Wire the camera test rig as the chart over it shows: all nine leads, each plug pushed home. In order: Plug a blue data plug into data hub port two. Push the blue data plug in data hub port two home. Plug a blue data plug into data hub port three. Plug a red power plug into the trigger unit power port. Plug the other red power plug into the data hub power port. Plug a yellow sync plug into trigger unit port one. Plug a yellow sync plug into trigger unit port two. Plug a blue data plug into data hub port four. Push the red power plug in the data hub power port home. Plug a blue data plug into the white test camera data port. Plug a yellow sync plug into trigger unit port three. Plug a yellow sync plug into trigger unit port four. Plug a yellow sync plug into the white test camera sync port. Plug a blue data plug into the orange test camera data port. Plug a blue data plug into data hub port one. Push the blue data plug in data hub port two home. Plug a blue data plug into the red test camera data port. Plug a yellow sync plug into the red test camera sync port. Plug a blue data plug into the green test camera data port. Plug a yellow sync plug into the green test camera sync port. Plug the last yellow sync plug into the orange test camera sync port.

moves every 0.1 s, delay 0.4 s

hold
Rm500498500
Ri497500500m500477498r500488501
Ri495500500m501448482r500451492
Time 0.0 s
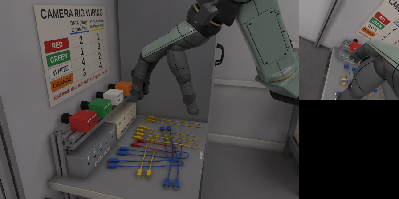C521 R508546363500600500417500556115t519487648i527625649m505626650r484626645e590544386

Ri493500499m502435455r502429465
Rm502451449r503438437
Rm502478463r503470443
hold
Rm501498492r500500491
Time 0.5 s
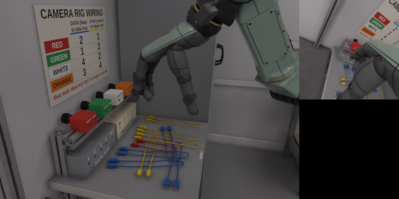C521 R508546363500600500417500556100t519487648i524625649m506588641r483594644e590544386

Ri499500500m500500494r500500498
R489508504503492501500t500503501i500497500
R473520511507480502500t500507501i500494500
R463529515508472502500t500510501i500491500
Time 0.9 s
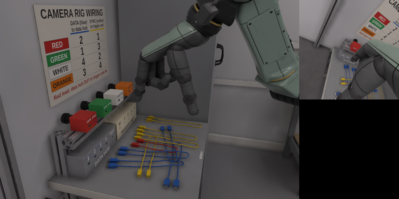C521 R508546363500600500417500556080t520487647i520621650m508553595r486548581e590544386

R461533516508469503500t500511501i500491500
R463533517507469504500t500510500i500490500
R465533517506469505500t500510500i500489498
R467532518505468506500t500510500i500489492
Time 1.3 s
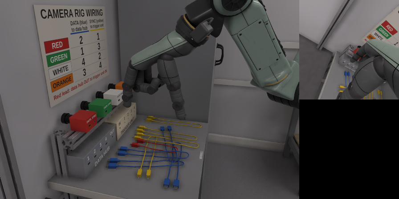C521 R500552367498600507407496538073t520492649i520615650m508553590r486548580e590546389

R470533521504468507500t500509497i501489486
R474531523503470507500t500510491i502491483
R479527523503472507500t501510486i502491488
R484524523503474507500t502510482i502491494
